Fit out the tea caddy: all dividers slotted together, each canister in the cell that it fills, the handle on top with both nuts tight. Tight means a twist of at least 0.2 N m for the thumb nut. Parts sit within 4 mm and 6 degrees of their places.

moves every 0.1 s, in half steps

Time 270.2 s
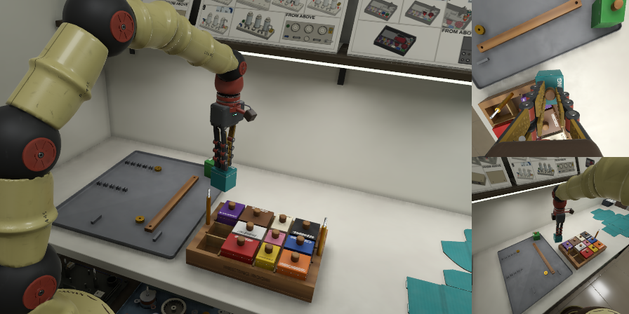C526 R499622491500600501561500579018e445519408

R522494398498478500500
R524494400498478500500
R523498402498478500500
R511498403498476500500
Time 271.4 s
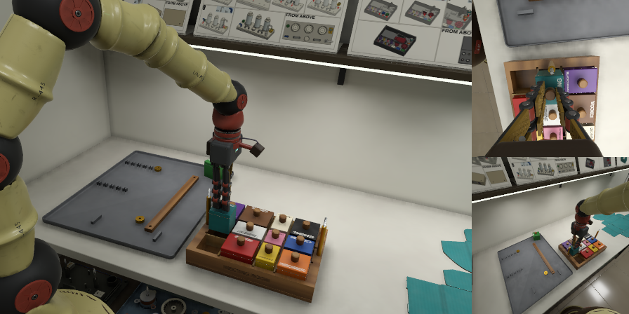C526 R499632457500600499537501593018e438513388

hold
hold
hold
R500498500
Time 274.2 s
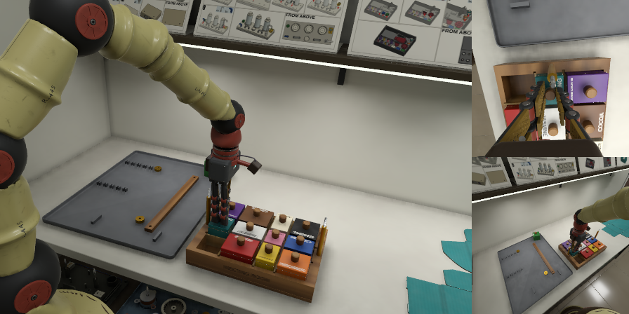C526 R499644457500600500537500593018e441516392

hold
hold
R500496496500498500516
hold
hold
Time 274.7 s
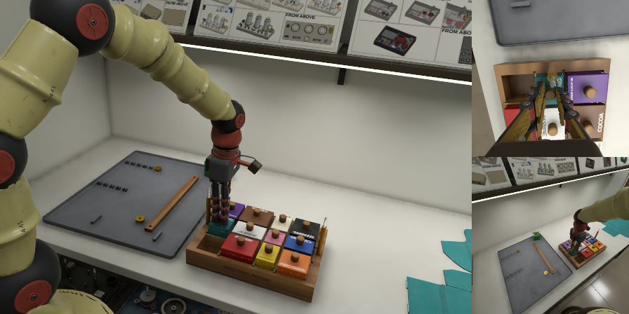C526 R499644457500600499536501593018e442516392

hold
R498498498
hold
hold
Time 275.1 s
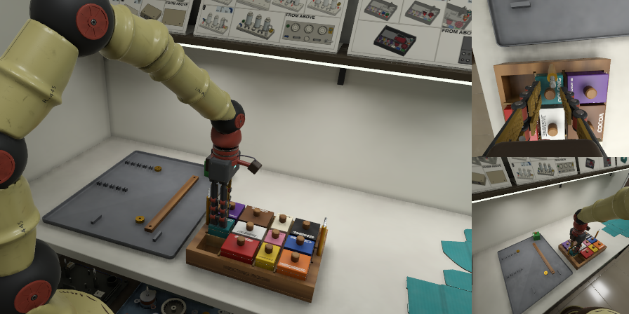C526 R499644457500600499536501593034e441516392

hold
R500474496
R504456502502502500500
R515452526502508500500
R524468551500514500500
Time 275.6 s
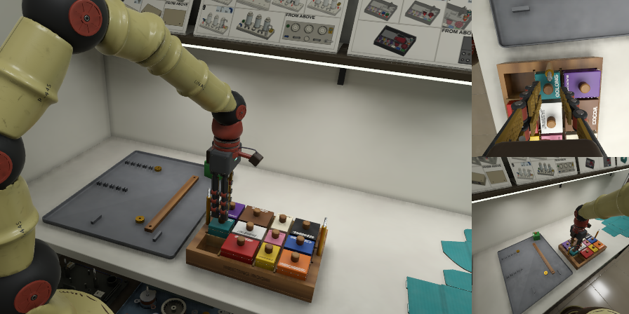C526 R500638459500600500538500593034e440514391

R533486576500518500500
R531496582500522500500
R508500573500528500500
R487496563502534500500
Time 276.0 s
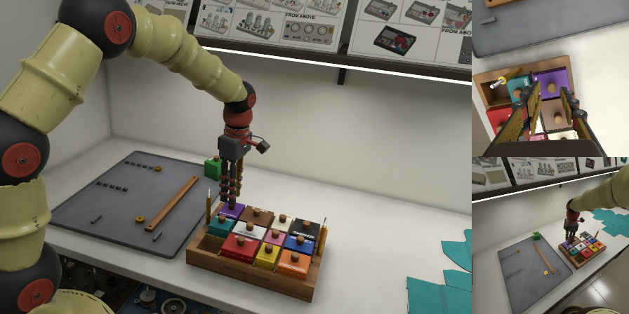C526 R505637475500600499551501586034e447519402

R475494556502536498500
R475498556502538498500
R475502558502538500500
R477504560502538500500
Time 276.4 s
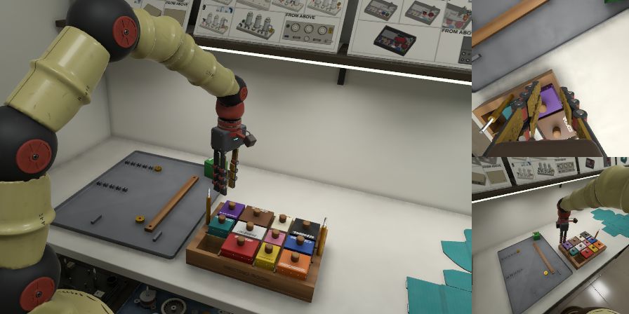C526 R500637487500600499572500569034e447521409

R475500558502536500500
R473498555502536500500
R473498555502536500500
R475500556500538500500
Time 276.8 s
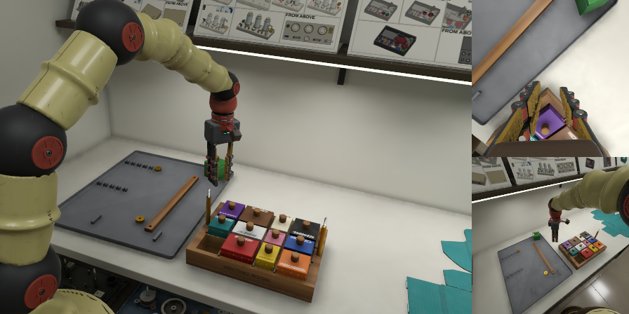C526 R495637499500600500587500549034e447524416

R475500558500538500500
R475500556502536500500
R477500556502536500500
R481500556502538500500
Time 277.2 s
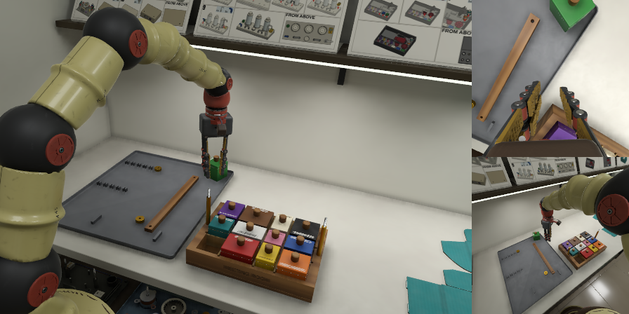C526 R490638511500600499597500525034e447529424

R489502559502538500500
R495504562502536500500
R497506564502536500500
R498506568502536500500
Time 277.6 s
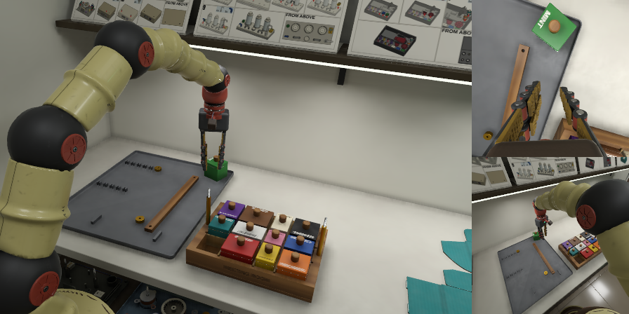C526 R489639524500600499600500499034e448535433

R501506577502528500500
R506510583502518500500
R508518586
R509526582
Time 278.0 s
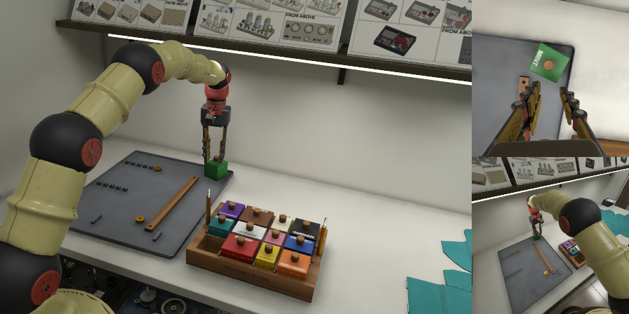C526 R490642541500600499599500484034e451548446

R507526563
R505520541
R504506517
hold
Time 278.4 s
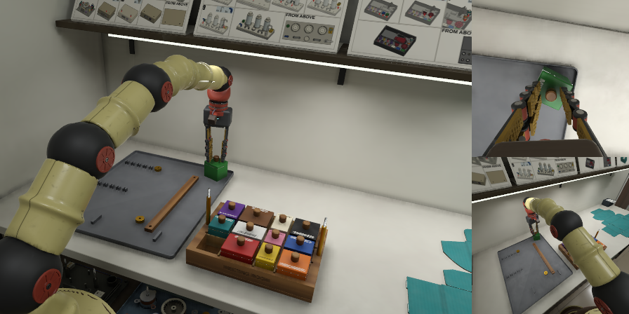C526 R491647551500600500599500485034e453559454

hold
hold
hold
R500498496
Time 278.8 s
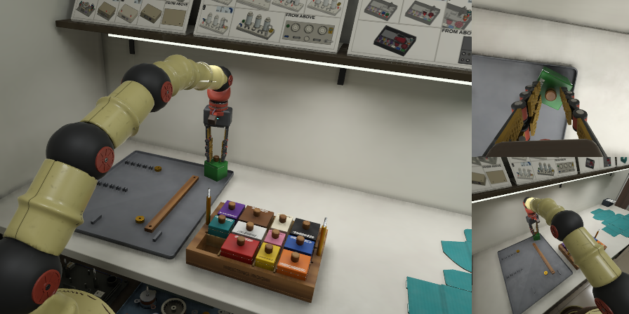C526 R491647551500600500599500485034e453559453

R499496492500500500466
R499494492
hold
hold
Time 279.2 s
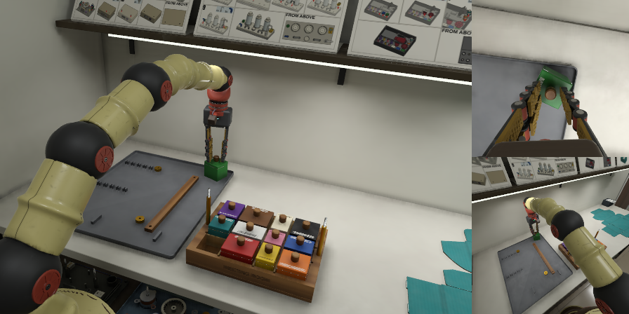C526 R491646550500600500599500485034e452558453

hold
hold
hold
hold
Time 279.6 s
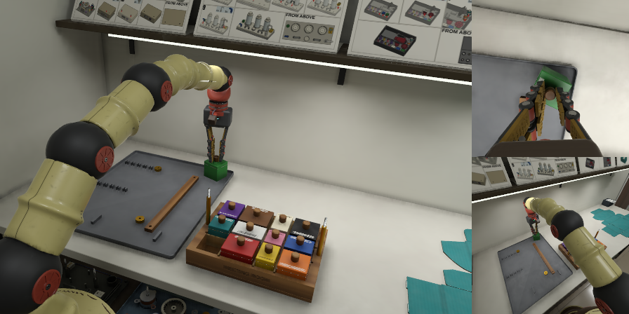C526 R491647550500600500599500485018e452558453

hold
hold
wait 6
R496482479500502500500
R490468461500504500500
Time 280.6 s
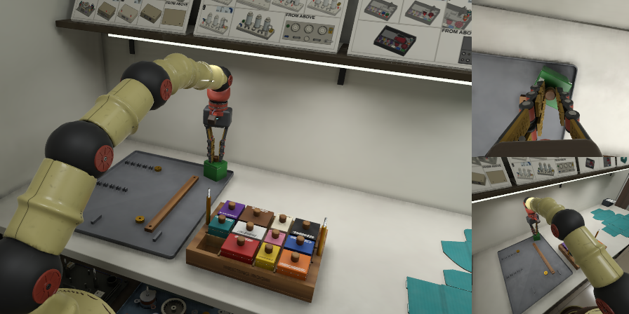C526 R491646548500600500599500484018e452557452

R482462433502508500500
R474468414500512500500
R469480404498516500500
R469484404498516500500
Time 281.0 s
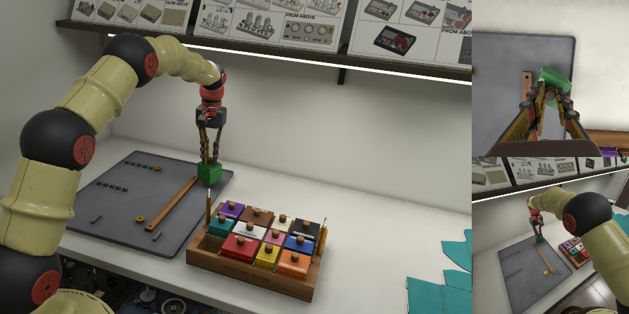C526 R486641532501600501597500475018e448541440

R471488404498514502500
R475484404498514502500
R477472407498518502500
R476460411498522500500
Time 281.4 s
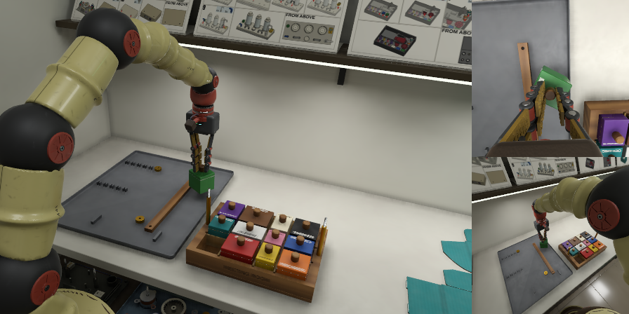C526 R480637514500600501593500464018e443529425

R479444417500526500500
R481434419498528500500
R484426426498528502500
R482432425498528502500
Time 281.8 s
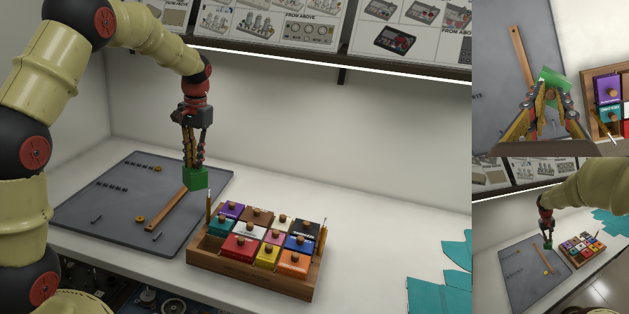C526 R476625498500600501585500448018e437519410

R483454418498532502500
R483478405498534500500
R485494400498534500500
R485496400500534500500
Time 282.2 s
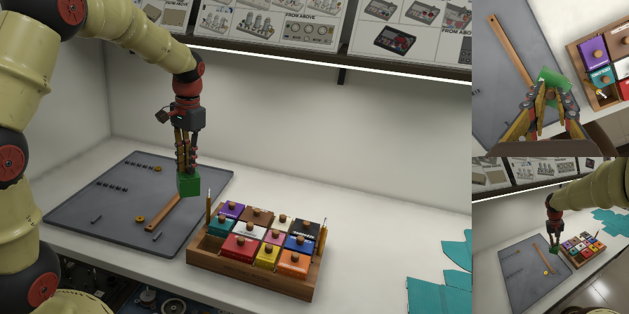C526 R473622480501600501571500430018e431512394

R487496400500536502500
R491496400498536502500
R502496400498534502500
R515496403498534500500
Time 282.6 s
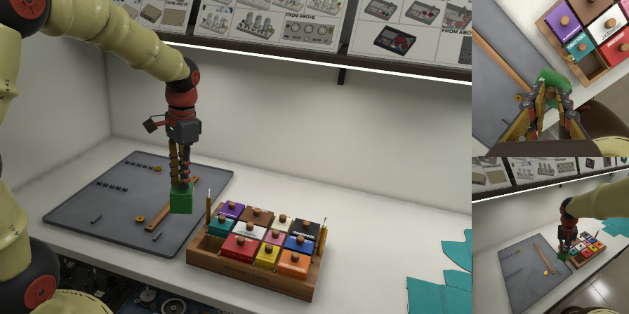C526 R472622460500600501552501415018e425509379

R536494412498536500500
R555494424498536500500
R573496440498536500500
R584502451498534500500
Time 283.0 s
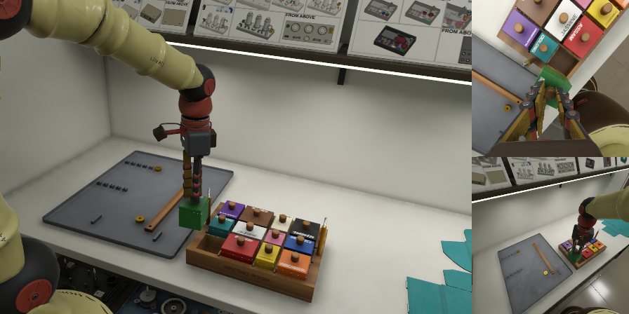C526 R483622446500600501529501404018e423508372

R577522463498528498500
R560540473498522498500
R532546484
R515538494500504498500
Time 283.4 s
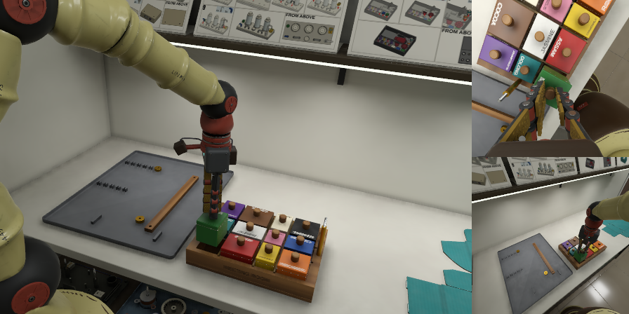C526 R493630442500600500517500401018e429509376

R504520498
R500506498
hold
hold
hold
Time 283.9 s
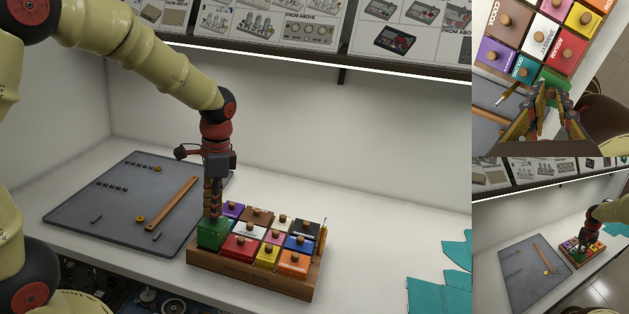C526 R494632442501600500517500401018e430510377

R500498496500498500500
R501498494500494500500
R501500494500494500500
R500502496500496500500
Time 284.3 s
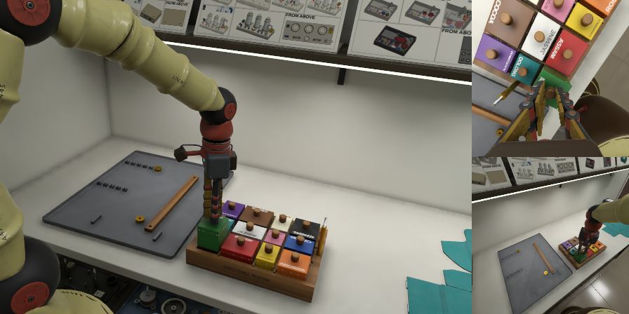C526 R494632442500600500520500402018e430510377

R500506496
R500508496
R500510496
R500510496
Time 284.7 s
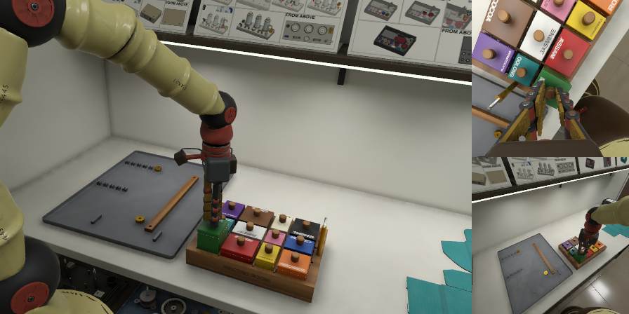C526 R494635441500600500520500402018e431510378

R500510496
R500508498
R500508498
R500508498
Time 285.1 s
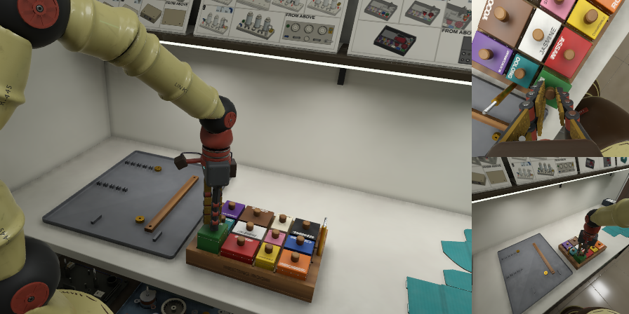C526 R494637441500600500520500402018e432511379

R500508496
R500508496
R500508496
R500510496
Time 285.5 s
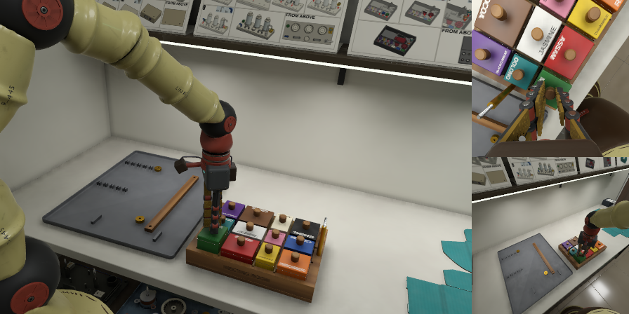C526 R494640441500600500520500402018e432511380

R500510498
R498510498
R498508498
R498510496
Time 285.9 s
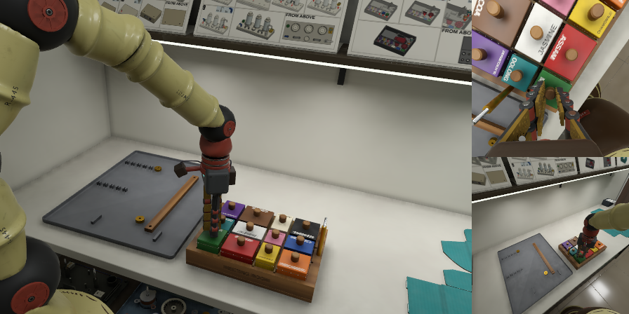C526 R494642441501600500520500402018e433512381

R500510496
R500508496
R500502498
hold
hold
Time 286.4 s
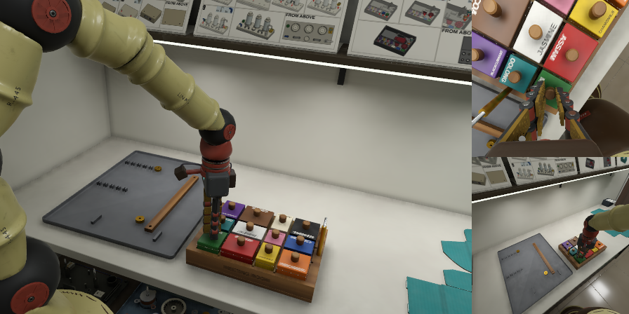C526 R494644441500600500520500402018e434512381

R498500498500500500516
hold
hold
hold
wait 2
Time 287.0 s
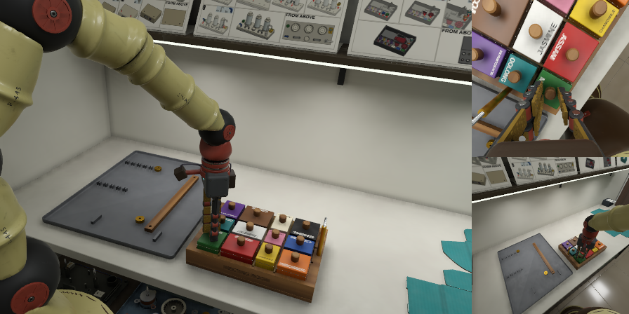C526 R494644441500600500520500402030e434512382

hold
hold
hold
hold
R500476498
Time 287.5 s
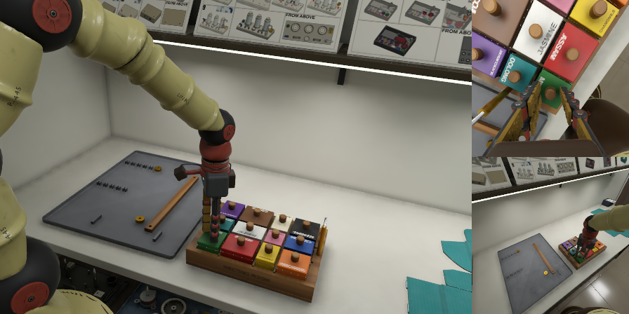C526 R494644441500600500520500402034e434512382

R494456501500498500503
R468448512502488500500
R439464525500476500506
R417482535500470500500
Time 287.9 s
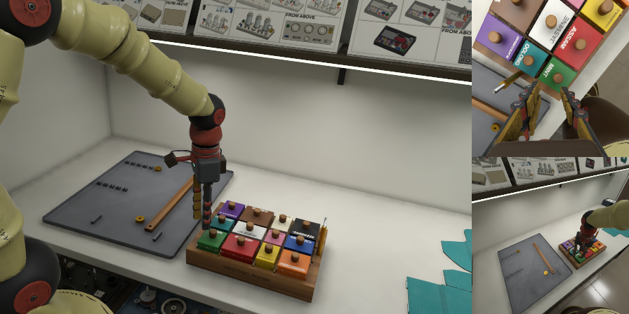C526 R486636445501600500530500405040e429510378

R415494540500466500506
R422502545500464502500
R433506555500462502500
R452510567502462502500
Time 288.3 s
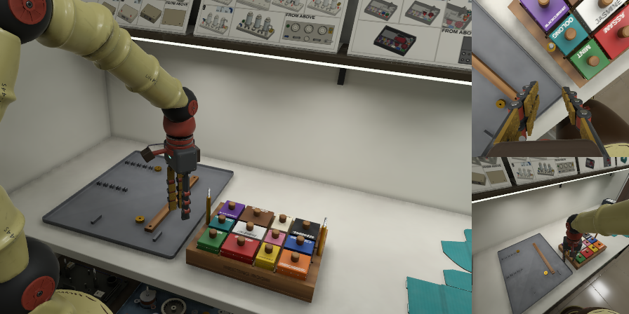C526 R471637455501600499553499415042e426510379

R469514577502460502500
R480518582502460502500
R484520585502460502500
R484522583502460502500
